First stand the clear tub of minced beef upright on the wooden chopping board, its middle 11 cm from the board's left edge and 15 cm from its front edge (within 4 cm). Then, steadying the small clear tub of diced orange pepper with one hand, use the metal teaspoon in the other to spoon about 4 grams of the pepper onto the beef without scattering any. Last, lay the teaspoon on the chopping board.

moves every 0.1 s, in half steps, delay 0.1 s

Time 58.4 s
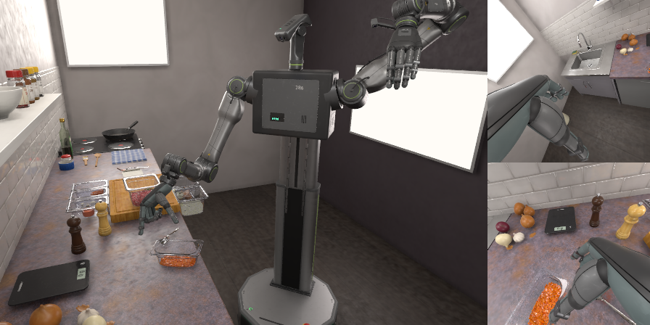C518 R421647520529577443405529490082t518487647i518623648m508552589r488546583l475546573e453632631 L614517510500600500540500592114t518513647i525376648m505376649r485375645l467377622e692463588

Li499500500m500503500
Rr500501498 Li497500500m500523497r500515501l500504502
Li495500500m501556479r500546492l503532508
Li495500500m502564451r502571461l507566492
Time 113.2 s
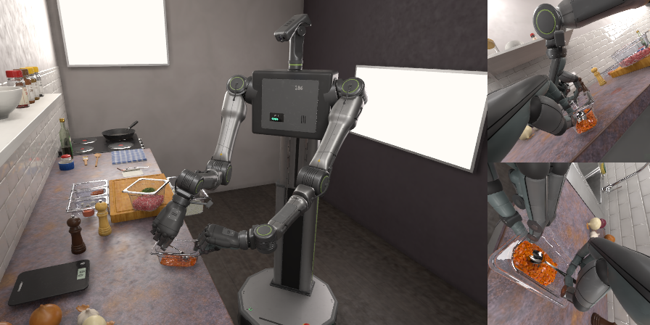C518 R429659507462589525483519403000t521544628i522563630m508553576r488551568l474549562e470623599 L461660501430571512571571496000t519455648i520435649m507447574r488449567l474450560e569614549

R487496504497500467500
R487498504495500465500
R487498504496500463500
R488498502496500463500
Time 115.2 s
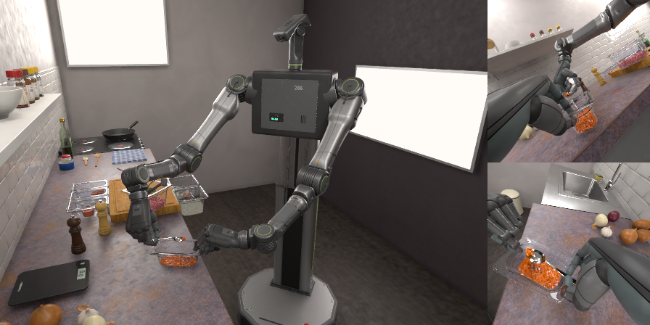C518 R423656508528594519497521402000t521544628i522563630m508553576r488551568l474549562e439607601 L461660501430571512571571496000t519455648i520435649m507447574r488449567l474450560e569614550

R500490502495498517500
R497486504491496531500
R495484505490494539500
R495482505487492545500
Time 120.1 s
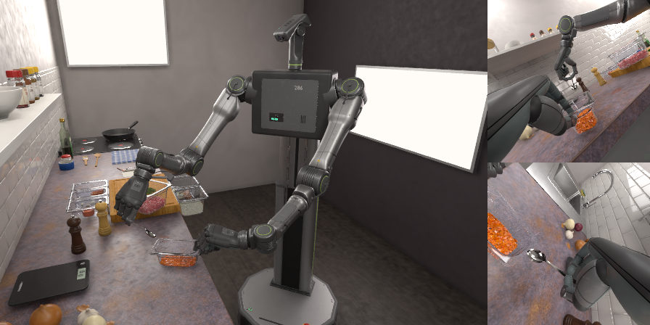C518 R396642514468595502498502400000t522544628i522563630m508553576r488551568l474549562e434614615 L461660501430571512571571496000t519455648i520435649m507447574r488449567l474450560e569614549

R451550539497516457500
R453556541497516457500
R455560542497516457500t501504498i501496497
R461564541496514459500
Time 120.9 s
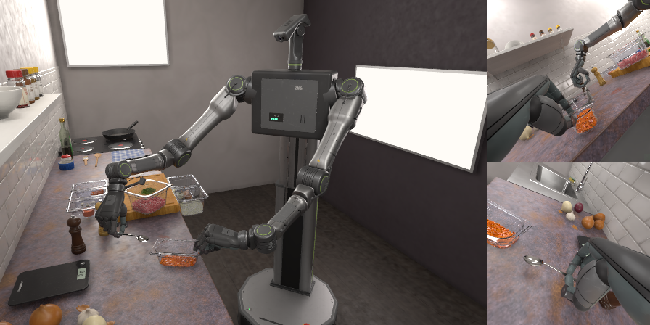C518 R384662525512599502484504401000t521545627i522564631m508553576r488551568l474549562e424607622 L461660501430571512571570496000t519455647i520435649m507447574r488449567l474450560e569614549

R510560504
R510548502
R508534501
R506524501
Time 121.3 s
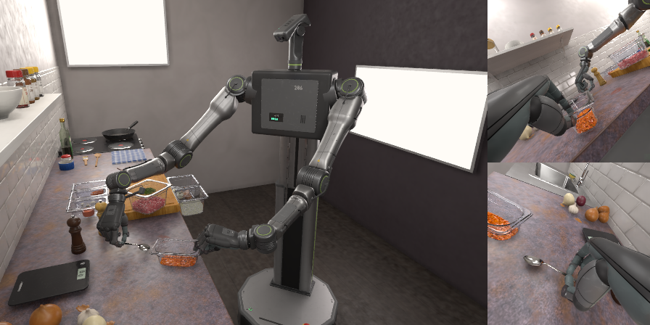C518 R385672525514599502483504401000t521545627i522564631m508553576r488551568l474549562e426609620 L461660501430571512571571496000t519455647i520435649m507447574r488449567l474450560e569614549

R504518501t501503499
R504512501
hold
hold
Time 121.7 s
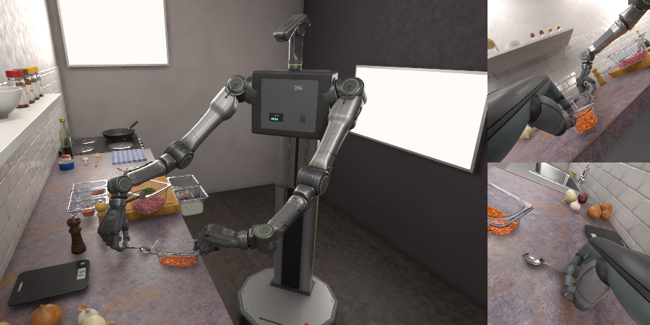C518 R385675525514599502483504401000t521545627i522564631m508553576r488551568l474549562e427609619 L461660501430571512571571496000t519455647i520435649m507447574r488449567l474450560e569614549

hold
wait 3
R506496503
hold
hold
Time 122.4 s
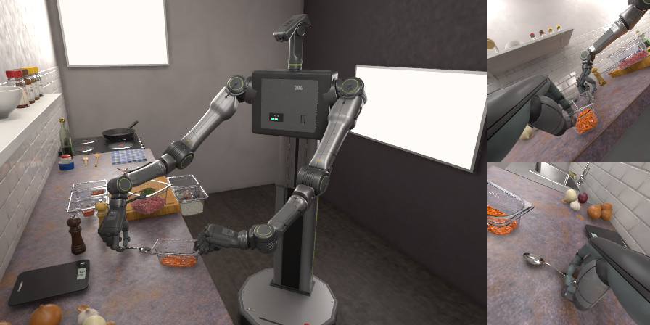C518 R385675525514599502483504401000t521545627i522564631m508553576r488551568l474549562e427609620 L461660501430571512571571496000t519455647i520435649m507447574r488449567l474450560e569614549

hold
Rt501502500
Rt500501500i500499499
Rt500499500i500501500
hold
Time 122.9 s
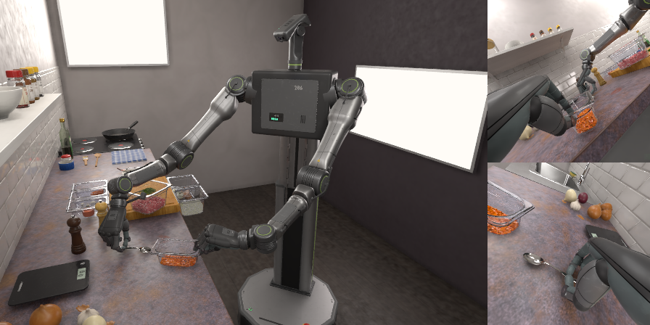C518 R385675525514599502483504401000t521545628i522564631m508553576r488551568l474549562e427609620 L461660501430571512571571496000t519455647i520435649m507447574r488449567l474450560e569614549

Rt500499500i500501500
Rt500498500i500502500
Rt500496500i499503500
Rt500493500i499508499m500499503r500499502l500499502
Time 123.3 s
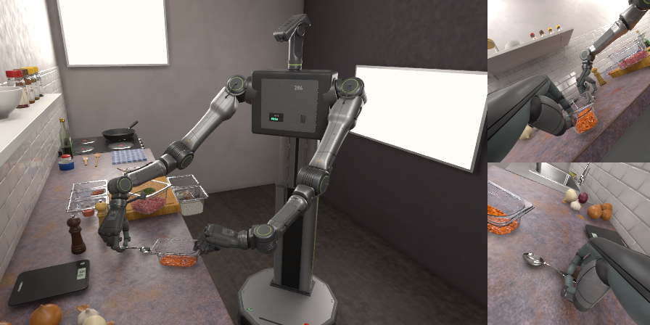C518 R385675525514599502483504401000t521543628i522566631m508553576r488551568l474549562e427609620 L461660501430571512571571496000t519455647i520435649m507447574r488449567l474450560e569614549

Rt500491501i499510499m500499507l500500504
Rt500494500m500497506r500496505l501498506
Rt500498500m500500507r500496505l500500504
Rt500501500m500501505l500500502
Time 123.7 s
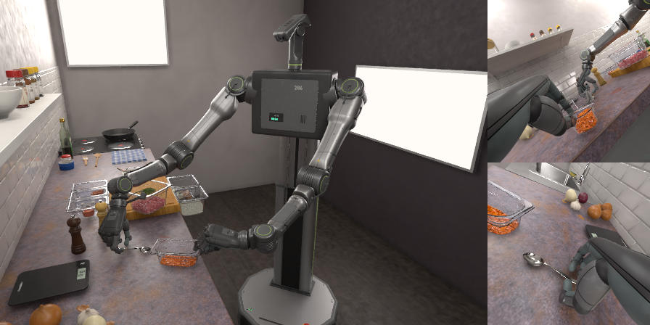C518 R385675525514599502483504401011t521535628i521576630m508551584r488547573l474548567e427609620 L461660501430571512571571496000t519455647i520435649m507447574r488449567l474450560e569614549

Rr500500503l500500502
R504486501m500500502
R504474501r500501502
R502460502r500501502l501499501
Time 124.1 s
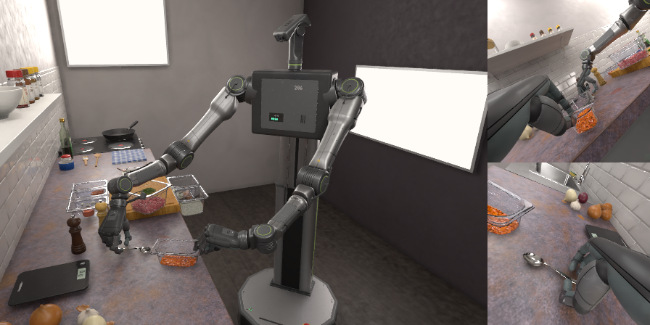C518 R385675525514599502483504401010t520536628i521576630m508552588r488547576l474548569e427609620 L461660501430571512571571496000t519455647i520435649m507447574r488449567l474450560e569614549

R500452502
R497436504r500501502
R495422503l500499501
R491410503
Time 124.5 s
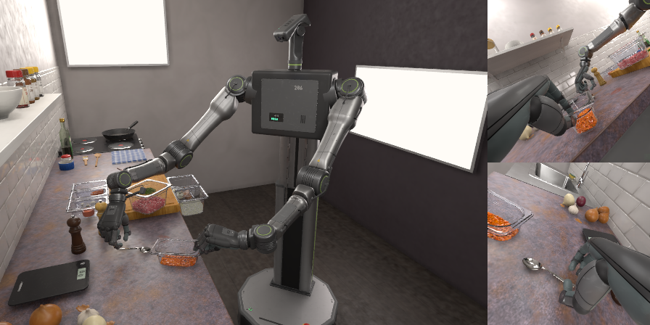C518 R385667525513599502483504401010t520536628i521576630m508551588r488548578l475547570e424608622 L461660501430571512571571496000t519455647i520435649m507447574r488449567l474450560e569614549

R491408503i500499500
R493420503
R495438503
R500464502 Lt501492498
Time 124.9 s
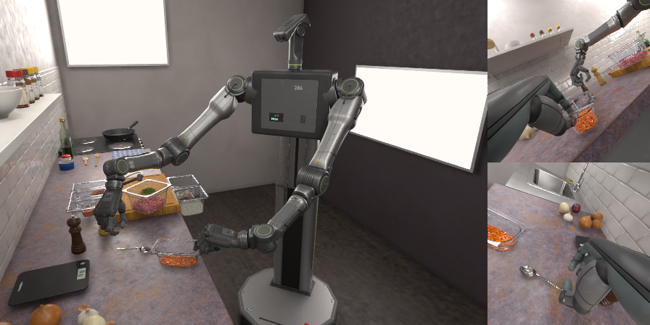C518 R383653525513599502483504401010t520536628i521576630m508551588r488548579l474546571e420605623 L461660501430571512571571496000t519455647i520435649m507447574r488449567l474450560e569614549

hold
hold
hold
hold
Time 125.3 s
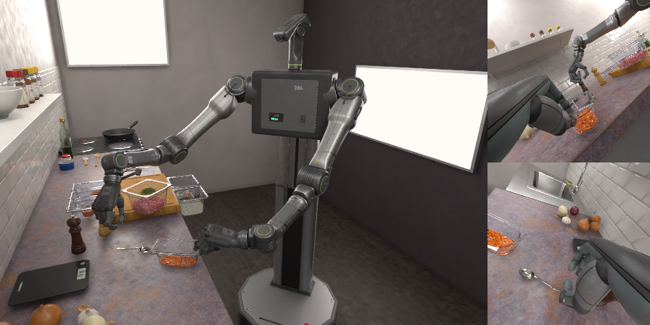C518 R383651525514599502483504401010t520536628i521576630m508551588r488548579l474546571e420604623 L461660501430571512571571496000t519455648i520435649m507447574r488449567l474450560e569614549

Rt500497505i499504506m499500505r500500501
Rt500484516i497520517m499502523r500497513l501499505
Rt501466520i500536519m497526549r497514547l501501531
Rt499462513i503536510m496564552r496545562l497528554
Rt498469503i506522501m499561533r495574546l491570545
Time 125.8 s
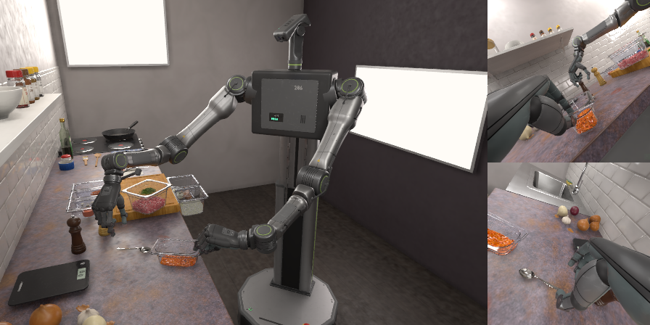C518 R383651525514599502483504401074t521503649i520612650m504579640r486561628l475549606e420604623 L461660501430571512571571496000t519455648i520435649m507447574r488449567l474450560e569614549

Rt497484498i505510499m501539509r499562517l488571518
Ri503506499m501519500r501533500l496542497
Rr501511498l501513495
Rl502506497
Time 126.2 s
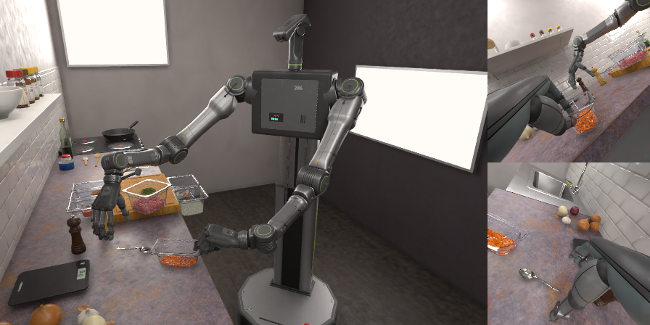C518 R383651525514599502483504401114t518488647i525624649m505623649r485623645l466619625e420604623 L461660501430571512571571496000t519455648i520435649m507447574r488449567l474450560e569614549

R504496503
R503488505500502498500t500508501i500497501m500496500r500496500l500497502
R502474510501502496500t500511501i500493501m500492500r500493500l500493504
R499456522501504492500t500513500i500490500m500489500r500490500l500491504
R496436538500504486500t500511500i500490500m500489500r500490500l500492504
